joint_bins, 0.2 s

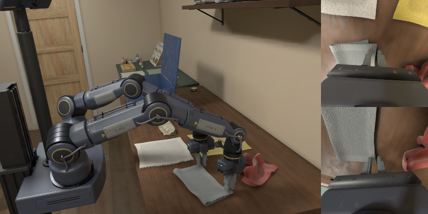R joints 2 72 -12 42 -12 70 -111, 643 -263 30, -10 -3 -99, 93 34 -11, 16. L joints -31 83 -21 45 3 62 117, 602 -63 28, 0 0 -100, 100 3 0, 17. Torso joints 546. Base. Camera 231 -1137 711, 18 93 -33, 97 -21 -8

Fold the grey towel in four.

129 129 128 129 128 126 128 38 129 130 128 127 128 127 128 39 128 128 128 128
